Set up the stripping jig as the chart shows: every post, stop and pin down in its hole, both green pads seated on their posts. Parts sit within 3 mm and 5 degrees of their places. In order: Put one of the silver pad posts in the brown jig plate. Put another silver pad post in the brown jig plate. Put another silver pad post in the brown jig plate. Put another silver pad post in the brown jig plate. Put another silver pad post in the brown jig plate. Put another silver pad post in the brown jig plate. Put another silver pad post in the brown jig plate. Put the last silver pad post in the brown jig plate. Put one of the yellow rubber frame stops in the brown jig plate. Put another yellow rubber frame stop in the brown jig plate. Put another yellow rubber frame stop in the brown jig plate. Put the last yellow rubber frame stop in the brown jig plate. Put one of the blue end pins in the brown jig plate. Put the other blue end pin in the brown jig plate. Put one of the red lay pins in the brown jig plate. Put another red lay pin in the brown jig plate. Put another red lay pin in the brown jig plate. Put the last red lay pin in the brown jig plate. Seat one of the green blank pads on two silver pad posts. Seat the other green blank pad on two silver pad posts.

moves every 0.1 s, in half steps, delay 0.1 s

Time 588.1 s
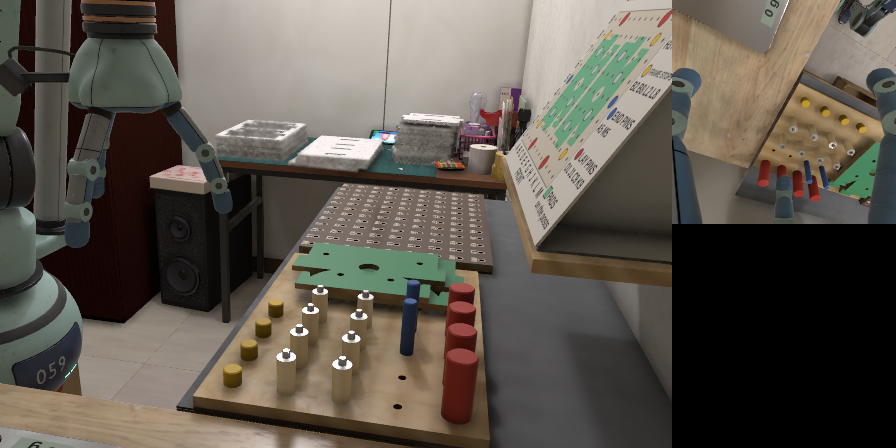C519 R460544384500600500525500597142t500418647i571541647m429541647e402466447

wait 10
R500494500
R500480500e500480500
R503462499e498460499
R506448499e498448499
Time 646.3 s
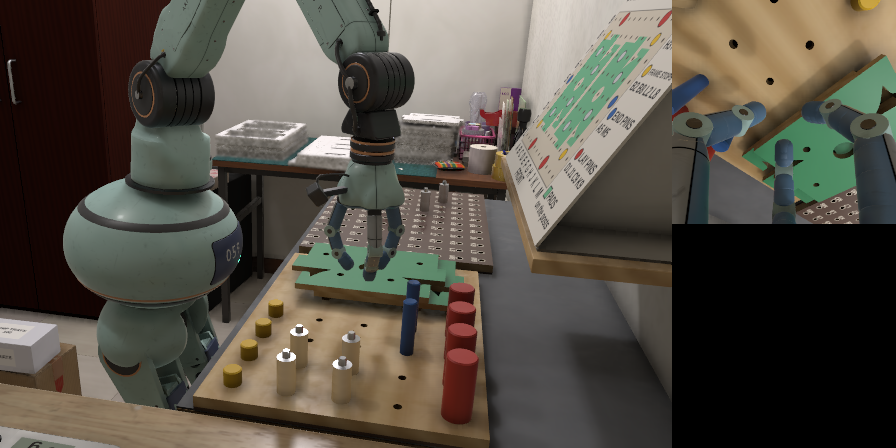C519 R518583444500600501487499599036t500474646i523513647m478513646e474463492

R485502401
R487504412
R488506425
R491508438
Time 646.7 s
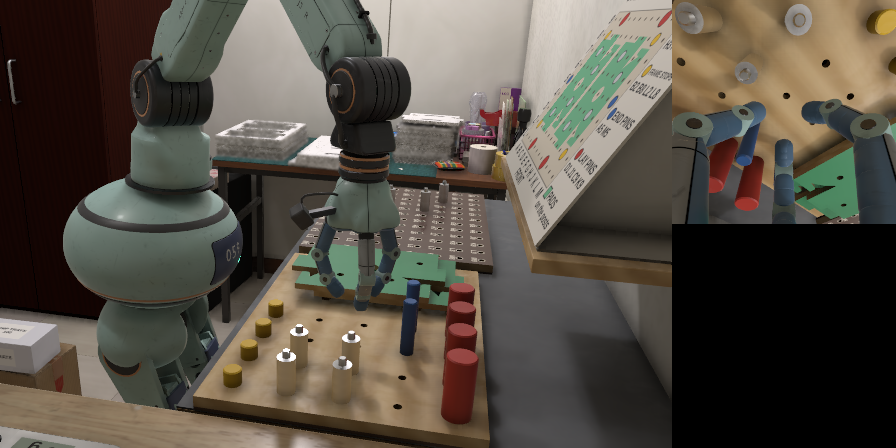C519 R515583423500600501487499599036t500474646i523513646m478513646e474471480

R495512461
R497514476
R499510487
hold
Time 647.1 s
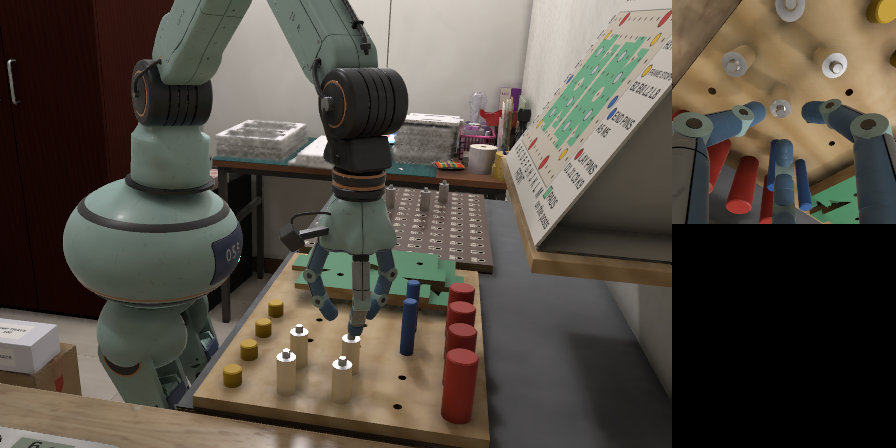C519 R513586413500600500487500599036t500474646i523513647m478513646e474476474

hold
hold
R502512501
R502524501
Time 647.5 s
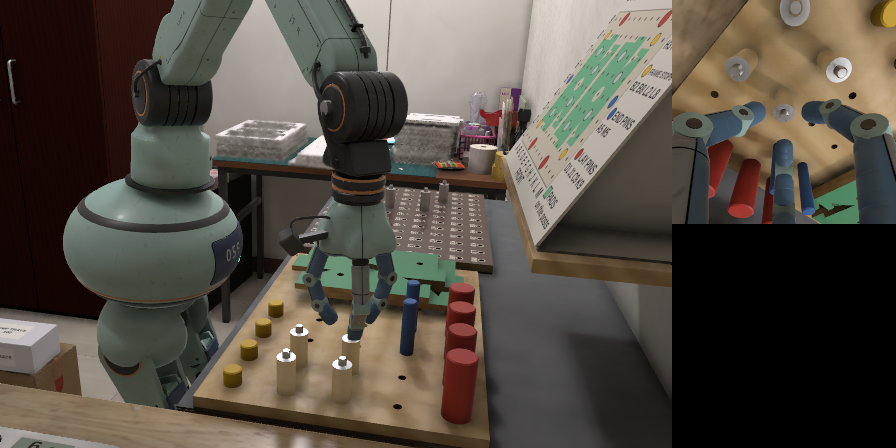C519 R513586412500600500487500599036t500474646i523513647m478513646e474477474

R502530501
R502530501
R502524501
R500516500
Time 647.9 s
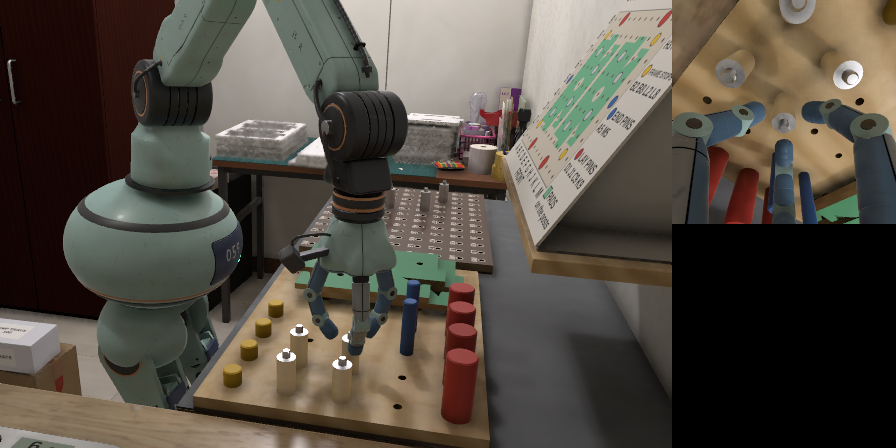C519 R514592412500600500487500599036t500474646i523513647m478513646e475479472

R500508500
R500504500
hold
hold
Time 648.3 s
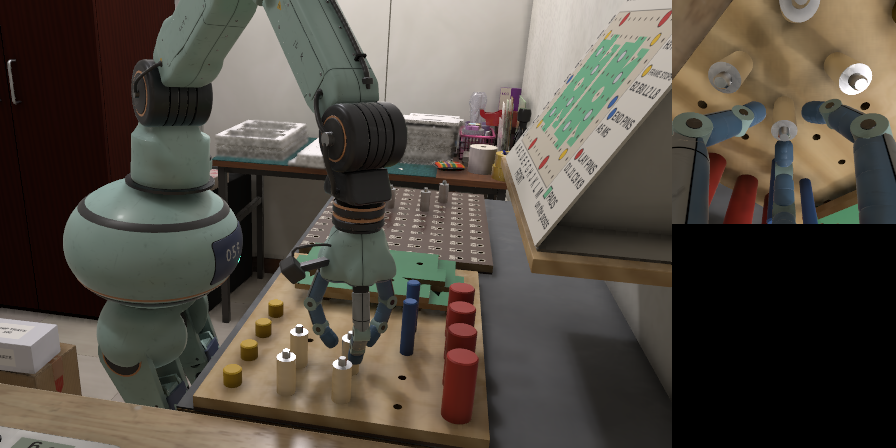C519 R514595412500600500487500599036t500474646i523513647m478513646e476480471

Rt500504500i496498500m504498500
hold
Ri496498500
Rt500504500i496498500m504498500
Ri496498500m504498500
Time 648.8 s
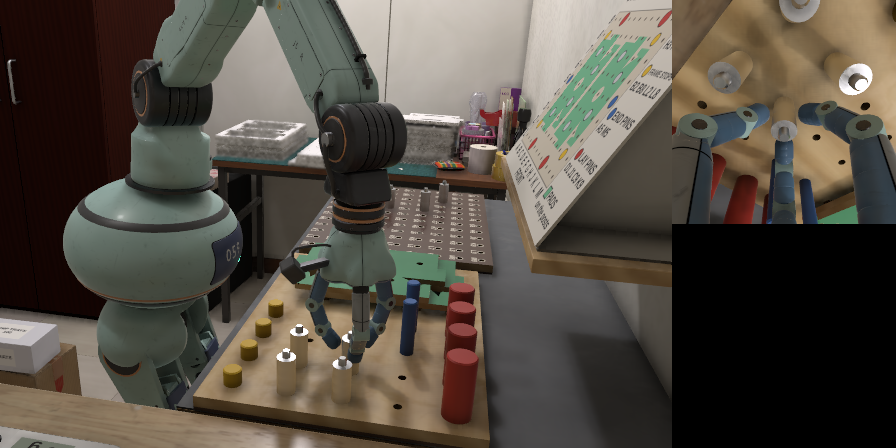C519 R514595412500600500487500599029t500477646i519511647m481511646e476480471

Rt500504500i496497500m504498500
Rt500504500i496497500m504498500
Ri496497500m504498500
Rt500499500i500500499m504497500
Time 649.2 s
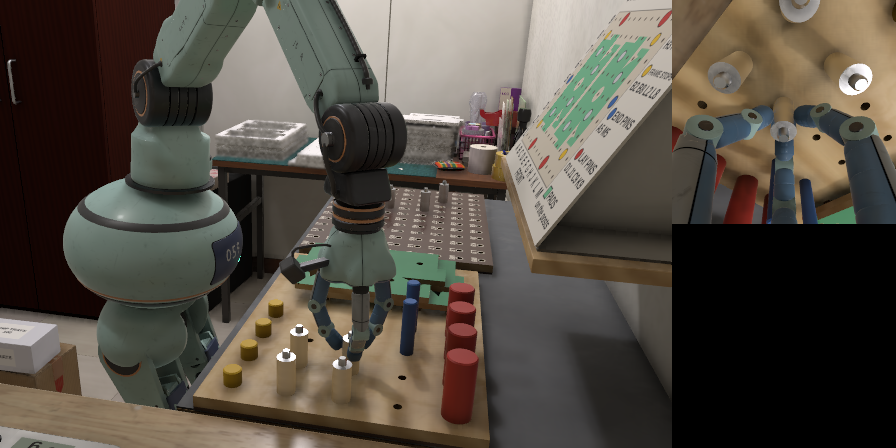C519 R514595412500600500487500599020t500481646i516509647m485509646e476480471

Rt500505497i491495495m507495496
Rt500517491i477487485m520488486
R498496499t500522488i473484481m525486481
R498490499t500521489i474485482m524487483
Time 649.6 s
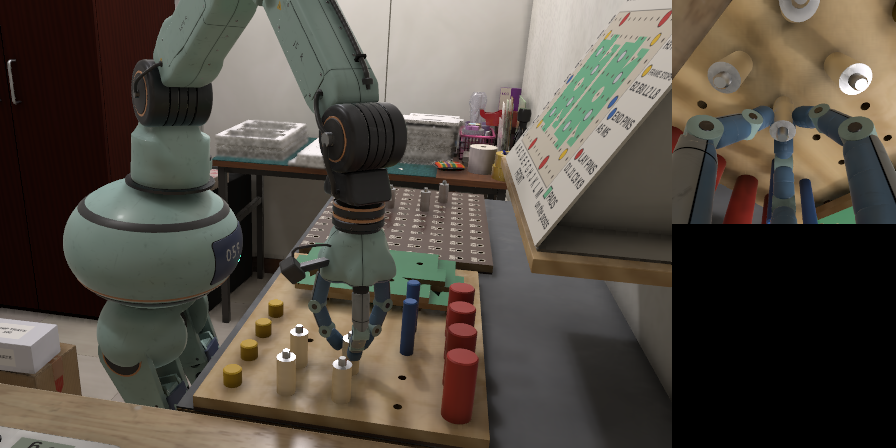C519 R514595412500600500487500599016t500482646i514508646m487507646e476480471

R500486500
R502482501
R501472506
R504462515
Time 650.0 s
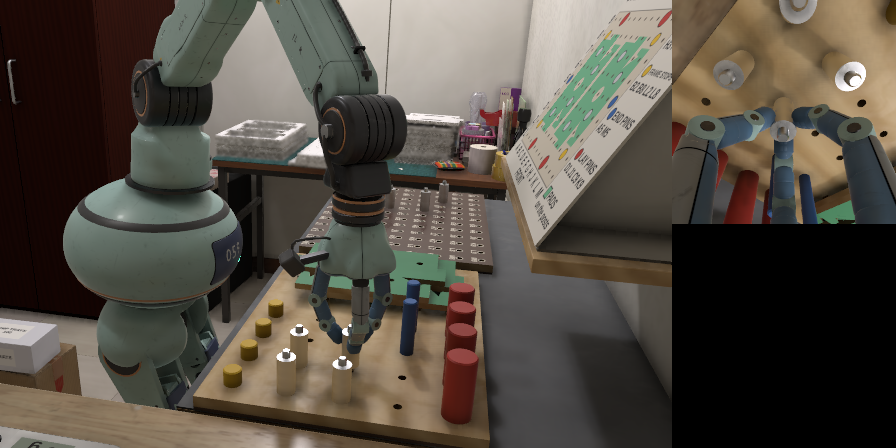C519 R514592412500600500487500599015t500483646i514508646m488507645e475479472

R513460538
R523466563
R533474584
R537482597
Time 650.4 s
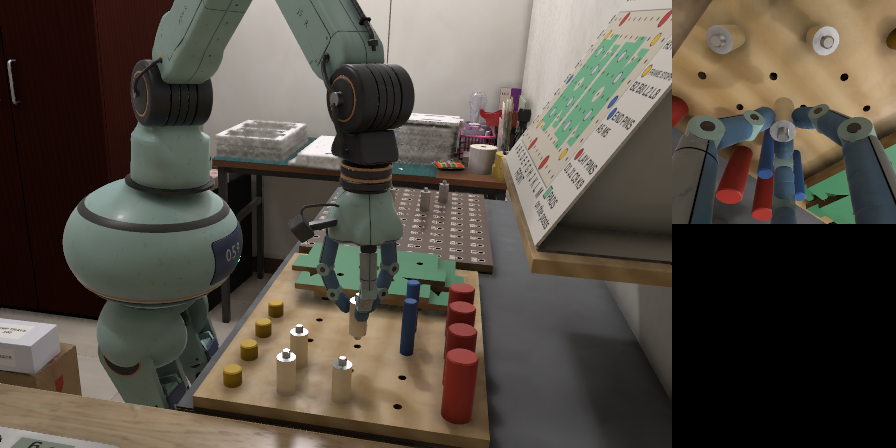C519 R516584420500600500487500599015t500483646i514508646m488507645e475472479

R534490600t500523487i472482479m526486480
R530496599t500525485i469480475m529484477
R533496599t500528483i466479471m532482473
R536496601
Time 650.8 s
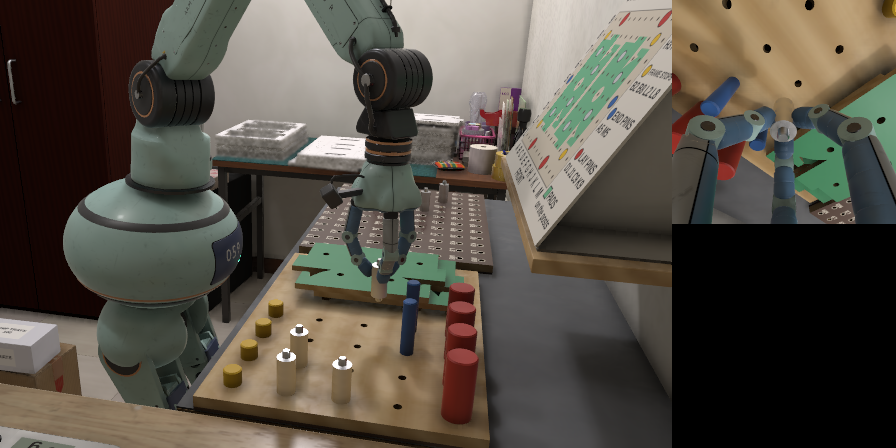C519 R524581442500600499487501599015t500483645i514508646m488507645e476465491

R535500598
R536502601
R534502600
R533500602
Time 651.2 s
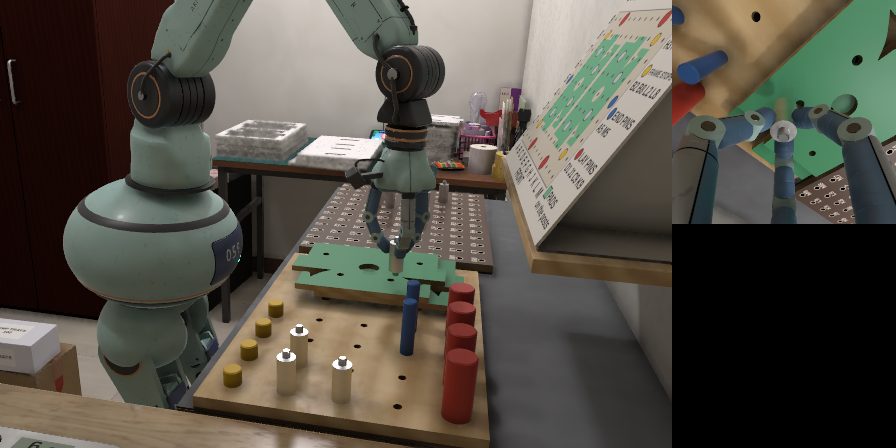C519 R532581464500600499487501599015t500484645i514508646m488507645e478462502

R534500597t500525485i470480475m529484477
R534500600t500527483i467478471m532482473
R534500600t500525485i470479475m529484477
R533502602t500527482i467478471m532482473
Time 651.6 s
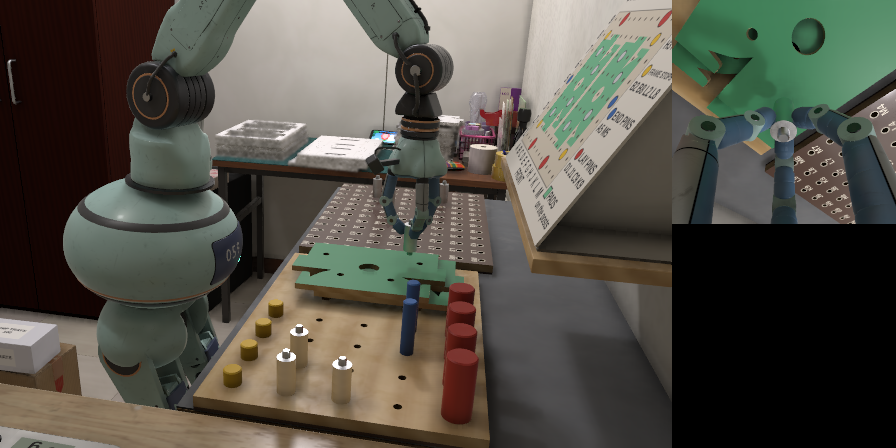C519 R540582486500600499487501599015t500483645i514508646m488507645e481460512

R535502603
R538502602
R539500600t500527483
R537500599
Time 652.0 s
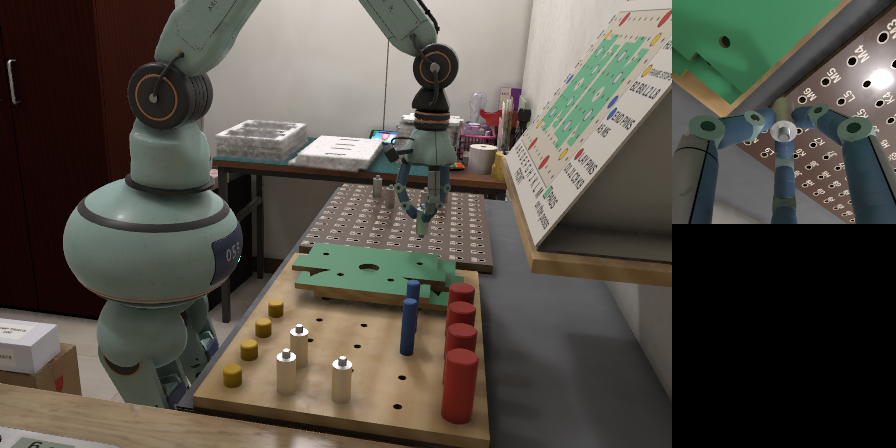C519 R548582509500600499487501599015t500484645i514508646m488507645e484461521

R534502600
R534506597
R534508593
R532510586
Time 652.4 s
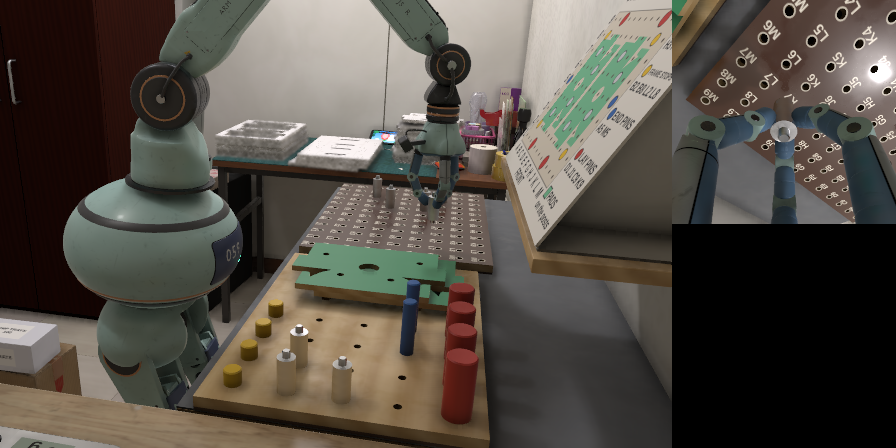C519 R555582531499600499487501599015t500484645i514508646m488507645e489464530

R526516573
R520520559
R513524542
R509528526t500522487i472481478m526485480
